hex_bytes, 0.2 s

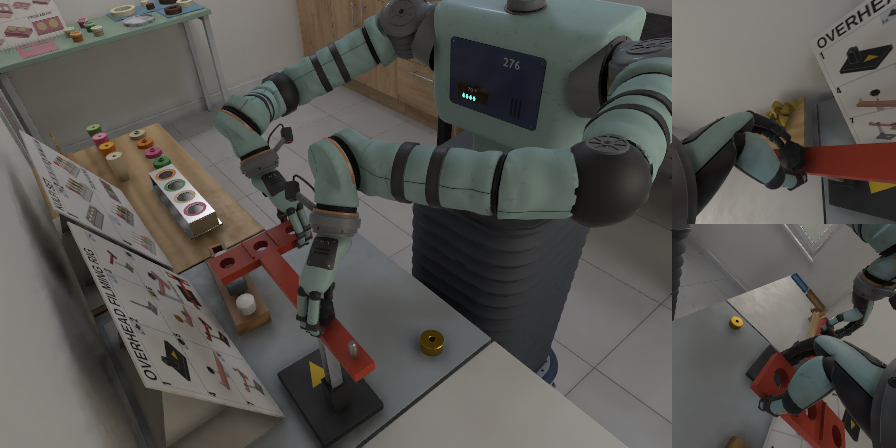R -123 531 620, 0 100 0, 55 0 -84, 51, tips 13 8 104, 20 71 105, 6 71 105. L -66 503 417, -1 100 1, 31 -1 95, 43, tips 13 -11 104, 20 -67 106, 5 -67 105. Base. Camera 761, -6 64 76, 100 9 0

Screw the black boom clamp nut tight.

7FE7FB8018008008008EE8008008008008008008008008007FB7FC7F581D8094E29108007FB8008007F98008007F8800800800800
